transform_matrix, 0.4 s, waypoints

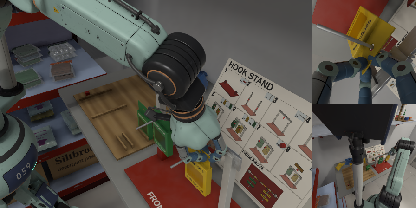R 617 -46 242, 20 25 -95, 65 69 32, 5, tips 0 -3 144, 11 9 149, -11 9 149. Base. Camera 641 -471 672, -23 78 -58, 97 25 -4
matrix: -0.730 0.652 0.202 0.617 0.683 0.687 0.250 -0.046 0.024 0.321 -0.947 0.242; gripper: 0.005; thumb: 0.000 -0.003 0.144; index: 0.011 0.009 0.149; middle: -0.011 0.009 0.149
base: 0.000 0.000 0.000

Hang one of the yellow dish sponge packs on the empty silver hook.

matrix: -0.730 0.652 0.205 0.620 0.683 0.686 0.251 -0.044 0.023 0.323 -0.946 0.241; gripper: 0.002; thumb: 0.000 0.006 0.139; index: 0.009 0.003 0.148; middle: -0.010 0.004 0.148
